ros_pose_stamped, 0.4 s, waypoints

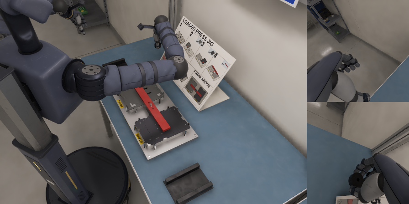R 654 -192 112, 1 0 -100, 87 49 1, 29, tips 16 26 124, 22 70 126, 4 70 125, -13 63 122, -27 65 109. L 533 214 178, 14 -22 -96, -83 -55 1, 68, tips 15 -5 125, 21 -87 125, 4 -88 125, -12 -89 122, -27 -89 109. Base. Camera -365 -689 897, 59 31 -75, 45 -89 -1
right_pose: {position: {x: 0.6544, y: -0.1915, z: 0.1120}, orientation: {x: 0.505, y: 0.863, z: 0.000, w: 0.005}}
right_gripper: {position: 0.0290}
right_thumb: {thumb_x: 0.0156, thumb_y: 0.0259, thumb_z: 0.1237}
right_index: {index_x: 0.0221, index_y: 0.0698, index_z: 0.1257}
right_middle: {middle_x: 0.0036, middle_y: 0.0698, middle_z: 0.1252}
right_ring: {ring_x: -0.0127, ring_y: 0.0628, ring_z: 0.1217}
right_little: {little_x: -0.0274, little_y: 0.0648, little_z: 0.1090}
left_pose: {position: {x: 0.5326, y: 0.2137, z: 0.1777}, orientation: {x: 0.873, y: -0.469, z: 0.115, w: 0.065}}
left_gripper: {position: 0.0680}
left_thumb: {thumb_x: 0.0151, thumb_y: -0.0046, thumb_z: 0.1248}
left_index: {index_x: 0.0213, index_y: -0.0874, index_z: 0.1253}
left_middle: {middle_x: 0.0041, middle_y: -0.0877, middle_z: 0.1253}
left_ring: {ring_x: -0.0124, ring_y: -0.0887, ring_z: 0.1216}
left_little: {little_x: -0.0272, little_y: -0.0889, little_z: 0.1093}
base: {forward: 0.0000, left: 0.0000, turn_left: 0.000}

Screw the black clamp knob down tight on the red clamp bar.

right_pose: {position: {x: 0.6015, y: -0.2125, z: 0.1118}, orientation: {x: 0.373, y: 0.928, z: 0.001, w: 0.000}}
right_gripper: {position: 0.0137}
right_thumb: {thumb_x: 0.0181, thumb_y: 0.0554, thumb_z: 0.1127}
right_index: {index_x: 0.0201, index_y: 0.0488, index_z: 0.1187}
right_middle: {middle_x: 0.0042, middle_y: 0.0587, middle_z: 0.1212}
right_ring: {ring_x: -0.0127, ring_y: 0.0627, ring_z: 0.1217}
right_little: {little_x: -0.0274, little_y: 0.0647, little_z: 0.1090}
left_pose: {position: {x: 0.5325, y: 0.2137, z: 0.1776}, orientation: {x: 0.873, y: -0.469, z: 0.115, w: 0.065}}
left_gripper: {position: 0.0675}
left_thumb: {thumb_x: 0.0158, thumb_y: -0.0054, thumb_z: 0.1249}
left_index: {index_x: 0.0213, index_y: -0.0873, index_z: 0.1253}
left_middle: {middle_x: 0.0041, middle_y: -0.0879, middle_z: 0.1253}
left_ring: {ring_x: -0.0125, ring_y: -0.0886, ring_z: 0.1216}
left_little: {little_x: -0.0278, little_y: -0.0910, little_z: 0.1084}
base: {forward: -0.0002, left: 0.0000, turn_left: 0.000}
